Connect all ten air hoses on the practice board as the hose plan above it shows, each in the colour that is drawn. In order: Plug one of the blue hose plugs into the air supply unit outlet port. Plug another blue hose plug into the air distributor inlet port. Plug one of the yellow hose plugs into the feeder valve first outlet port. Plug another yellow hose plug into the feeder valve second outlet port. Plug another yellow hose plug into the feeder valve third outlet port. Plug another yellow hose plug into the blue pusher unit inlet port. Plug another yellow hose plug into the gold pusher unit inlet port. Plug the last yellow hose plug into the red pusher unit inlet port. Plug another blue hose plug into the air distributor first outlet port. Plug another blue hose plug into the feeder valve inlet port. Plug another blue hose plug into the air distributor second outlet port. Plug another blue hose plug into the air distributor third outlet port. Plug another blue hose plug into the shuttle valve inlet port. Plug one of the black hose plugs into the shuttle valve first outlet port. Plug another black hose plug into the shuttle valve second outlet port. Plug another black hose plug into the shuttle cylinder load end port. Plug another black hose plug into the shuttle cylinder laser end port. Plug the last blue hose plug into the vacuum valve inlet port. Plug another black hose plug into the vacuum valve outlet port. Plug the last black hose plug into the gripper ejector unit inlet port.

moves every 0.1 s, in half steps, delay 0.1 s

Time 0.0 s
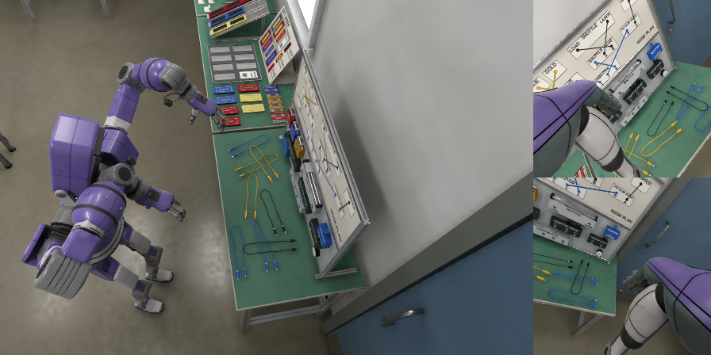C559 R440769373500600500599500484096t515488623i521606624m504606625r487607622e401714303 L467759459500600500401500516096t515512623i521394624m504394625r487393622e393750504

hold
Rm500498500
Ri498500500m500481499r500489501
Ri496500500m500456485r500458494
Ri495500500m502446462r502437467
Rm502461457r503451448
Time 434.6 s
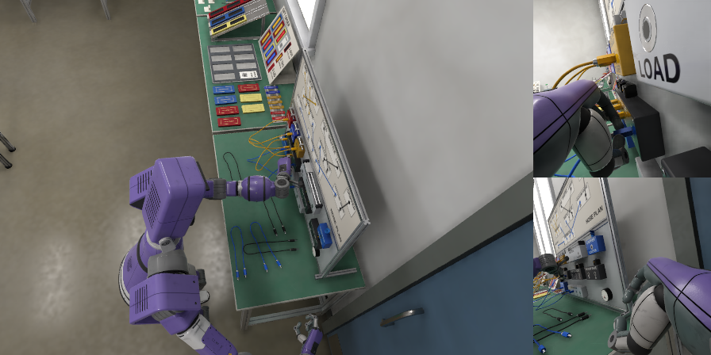C559 R569865305474550582572453551012t518528606i518566608m506543574r490540566e507814259 L563857483536577552521548415000t514464605i518443608m506455563r489457556e475833431

hold
L510498501
L506498500
L503498500
L500498500
L496498502
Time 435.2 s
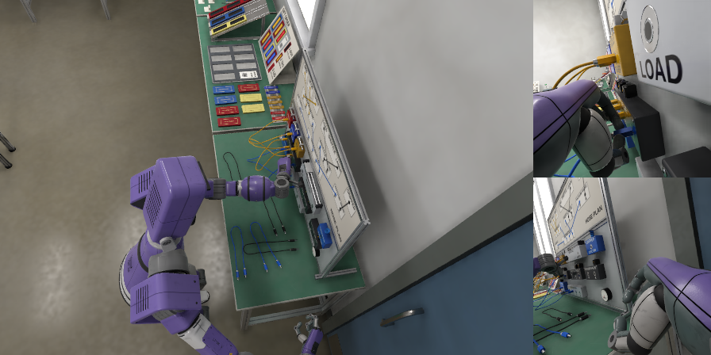C559 R570865305474550582572453551012t518528606i518566608m506543574r490540566e507814259 L563857482537577552520548414000t514464606i518443608m506455563r489457556e474833431

L494498500t506478485i505522483
L494498500
L494498500
hold
hold
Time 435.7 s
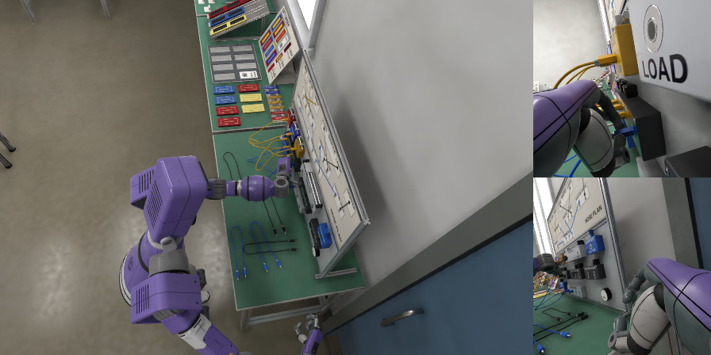C559 R570865305474550582572453551012t518528606i518566608m506543574r490540566e507814259 L562857482537577552520548414000t515464606i519444609m506455563r489457556e474834431

hold
L497498500
L500498500t504482489i503517488
Lt501494497i501507497
Lt500501500i500499500
Lt500502500
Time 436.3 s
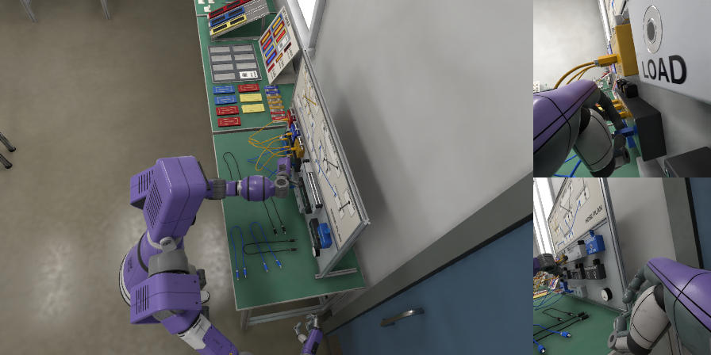C559 R570865305474550582572453552012t518528606i518566608m506543574r490540566e507814259 L562857482537577552521548414000t514464606i519444609m506455563r489457556e474833431

Li500498500
Lt500502500i499497500
Lt501506500i499493500m500501502r500501502
Lt502507501i499494499m500501505r500501505
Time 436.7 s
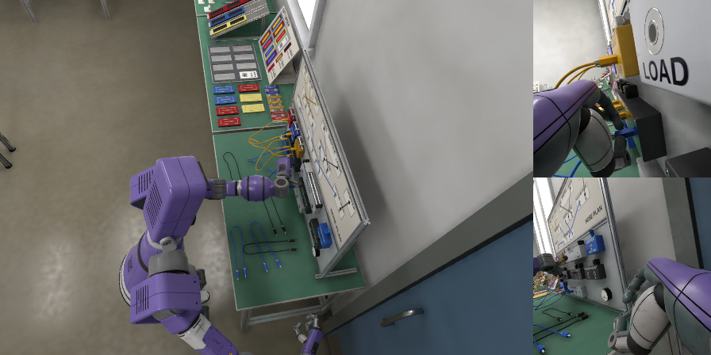C559 R570865305474550582572453551012t518528606i518566608m506543574r490540566e507814259 L562857483537577552520548414006t515468606i518439609m506455563r489457556e474834431

Lt502504500m500502507r501503506
Lt502499500i500499499m500501507r501502506
L500500500m500500506r500501505
Lr500500503
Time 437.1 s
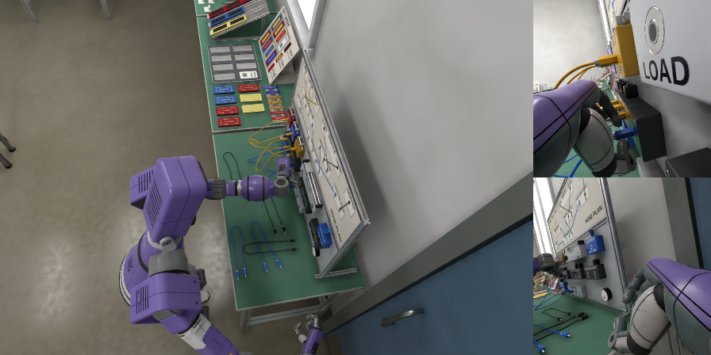C559 R570865305474550582572453551012t518528606i518566608m506543574r490540566e507814259 L562857483537577552520548414010t517471606i518436608m506457572r490460564e474834431

Lr500500502
hold
Lm500500501
L497500500
L480496495500502500500
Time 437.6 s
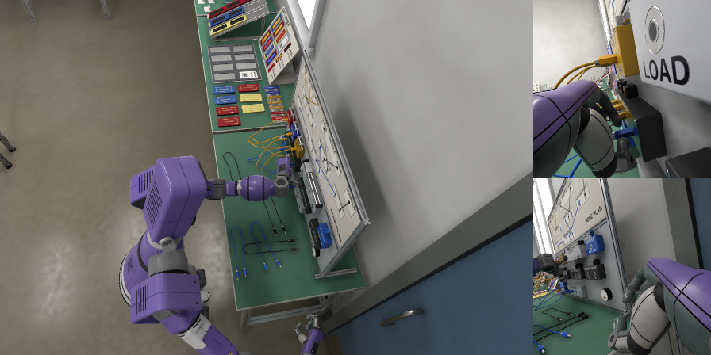C559 R570865305474550582572453551012t518528606i518566608m506543574r490540566e507814259 L562857483537577552520548414009t517470606i518435608m506457574r490460566e474834431

L461490489500504500500e456514522
L444474484500512500500
L440460477497520500500
L447466460492520503500
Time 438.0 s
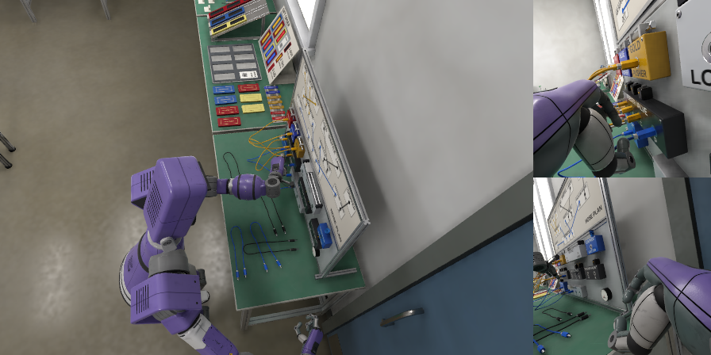C559 R570865305474550582572453551012t518528606i518566608m506543574r490540566e507814259 L553853480540577549515547413009t517470606i518435608m506457574r490460566e465836435

L461482439486518506500
L471498422481516509500
L475510415479514511500e483512489
L475516412479514511500
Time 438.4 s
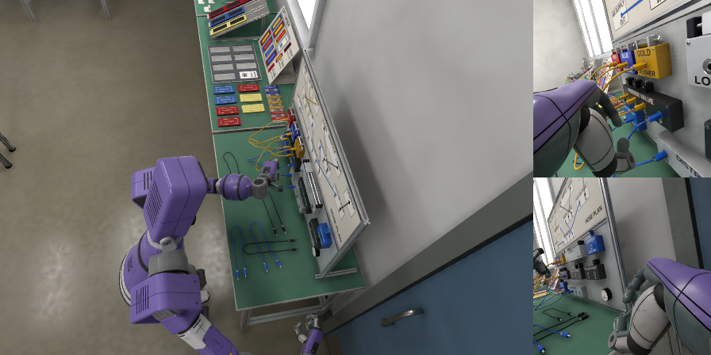C559 R570865305474550582572453551012t518528606i518566608m506543574r490540566e507814259 L545850465542584534501537407009t517470606i518435608m506457574r490460566e453839438

L476516410479518511500t500501500
L481518412484522512500
L487520417491526510500e485510489
L492522420492530509500
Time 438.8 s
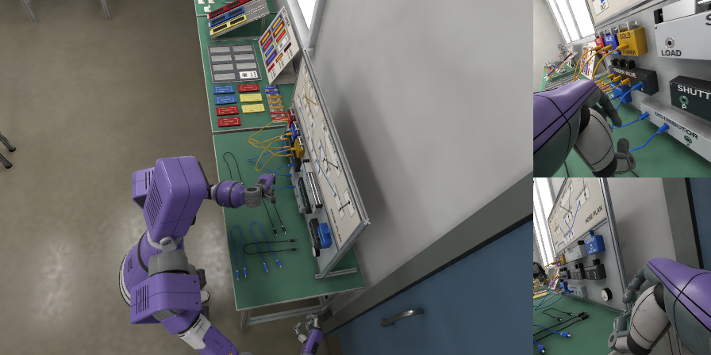C559 R570865305474550582572453551012t518528606i518566608m506543574r490540566e507814259 L540854443539591516482524405010t517471606i518435608m506457574r490460566e449843433

L494524418492532509500i500499500
L495522411493534507500
L495524408495534509500e492506488
L493524407495532509500
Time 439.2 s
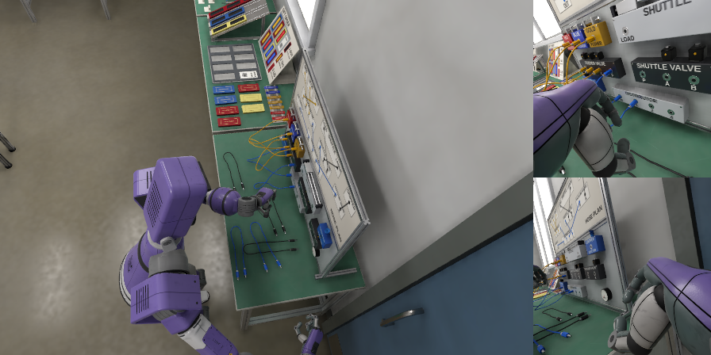C559 R570865305474550582572453551012t518528606i518566608m506543574r490540566e507814259 L538860423535594502458518411010t517471606i518435608m506457574r490460566e446845431

L493522410493532507500t500501500
L492526411493532507500e498508487
L492526414493532507500
L492532420495532509500
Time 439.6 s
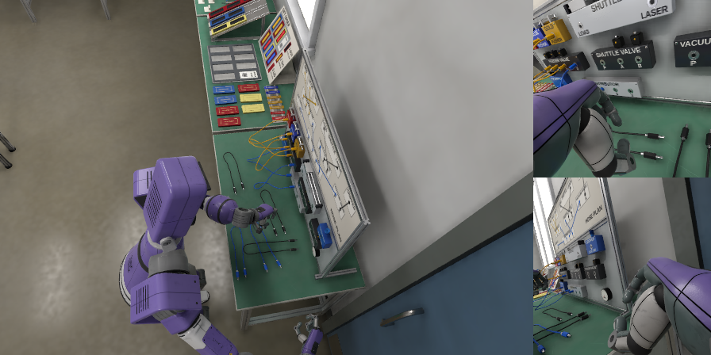C559 R569865305473550582572453552012t518528606i518566608m506543574r490540566e507814259 L537865403529595491437512423011t517472606i518434608m506457574r490460566e446846427

L492538422496532507500
L497546427499534507500
L498552431502534507500e505502494
L498558431500532506500
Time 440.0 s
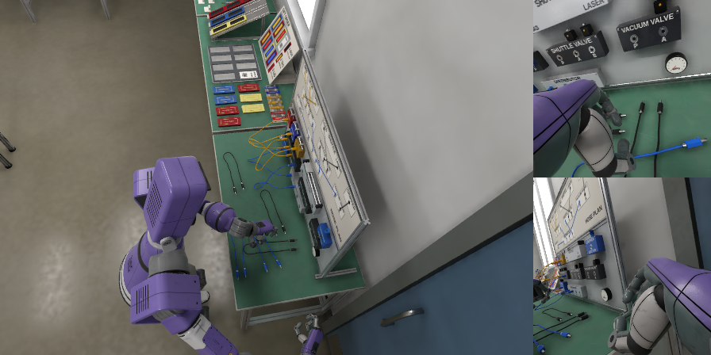C559 R570865305474550582572453551012t518528606i518566608m506543574r490540566e507814259 L536873389521597485421507439011t517472606i518434608m506457574r490460566e446848425

L500560426500532506500t500501500i500499500
L497558427500532506500
L495554428500532506500
L496540445502524504500
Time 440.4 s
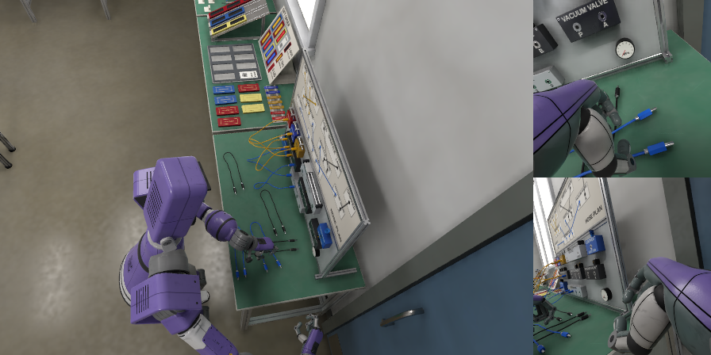C559 R570865305474550582572453552012t518528606i518566608m506543574r490540566e507814259 L535886373512598482408504460012t517473606i518434608m506457574r490460566e448849421

L499522466500514503500e513498495
L499510486
L501502499500502500500
hold
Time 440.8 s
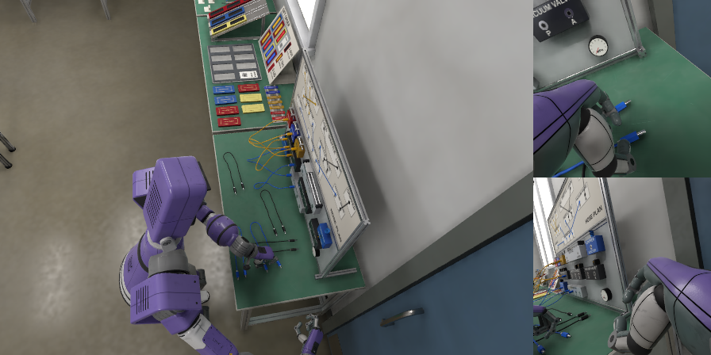C559 R570865305474550582572453551012t518528606i518566608m506543574r490540566e507814259 L534891366509598481405502469013t517473606i518434608m506457574r490460566e450849419

hold
L500504500496500499500
L501510499494500497500
L500516500494500497500
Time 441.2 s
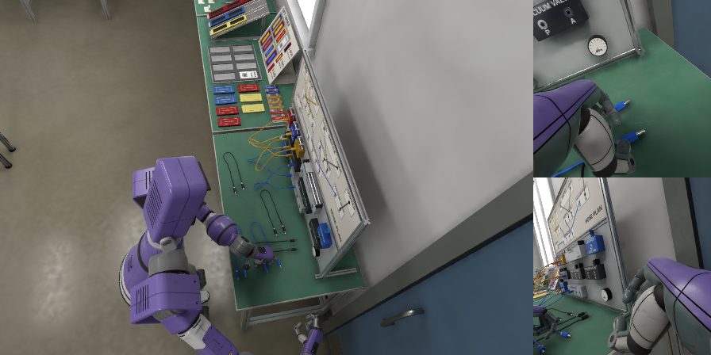C559 R570865305474550582572453551012t518528606i518566608m506543574r490540566e507814259 L534892366509597479405503469013t517473606i518434608m506457574r490460566e450849419

L501518501493500499500
L500516503
L499512501499500499500
hold
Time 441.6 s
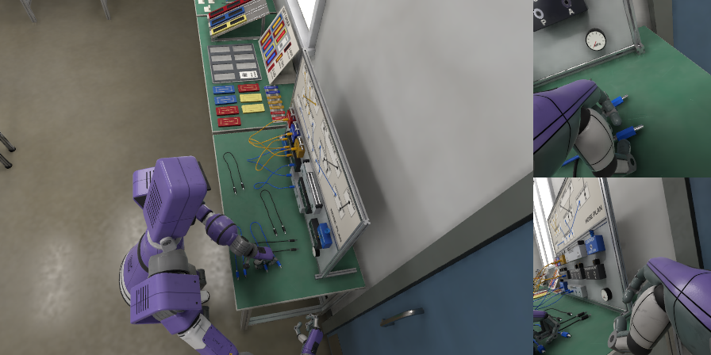C559 R570865305474550582572453551012t518528606i518566608m506543574r490540566e507814259 L534895366510597476405502469013t517473606i518434608m506457574r490460566e448849420

hold
hold
L500502500
hold
L500502500
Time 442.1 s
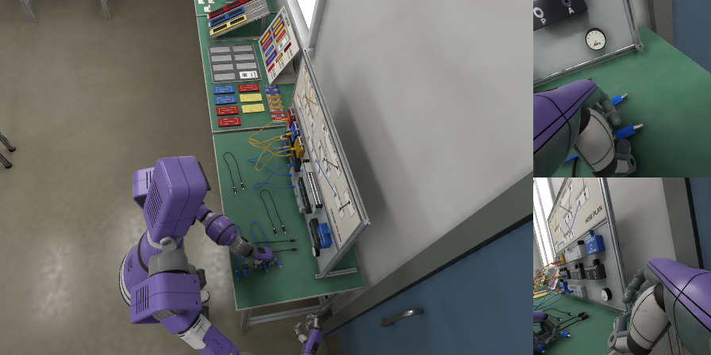C559 R570865305474550582572453551012t518528606i518566608m506543574r490540566e507814259 L534896366510597476405503469013t517473606i518434608m506457574r490460566e448849420

L500504500
hold
L500504500
hold
hold
L500502500t500500501
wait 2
